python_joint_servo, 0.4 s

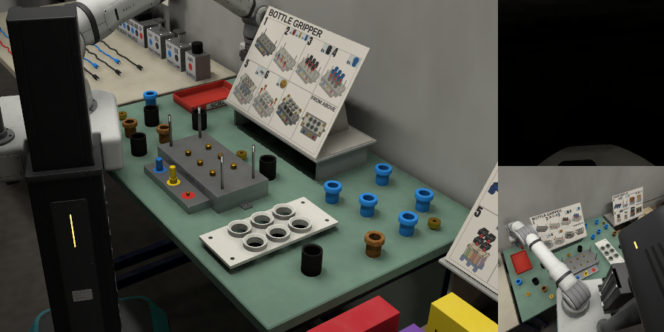R joints 54 72 53 0 55 14, 478 -583 870, 0 0 -100, -93 -36 0, 44. Torso joints 613. Base. Camera -1521 -108 1731, 85 -19 -50, -22 -98 1
arm.servo_j([0.950, 1.252, 0.925, 0.004, 0.967, 0.250])
arm.gripper.move(0.044)
torso.move(0.613)
base.move(0.000, 0.000, 0.000)

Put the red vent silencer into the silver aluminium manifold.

arm.servo_j([0.948, 1.287, 0.911, 0.004, 0.946, 0.252])
arm.gripper.move(0.035)
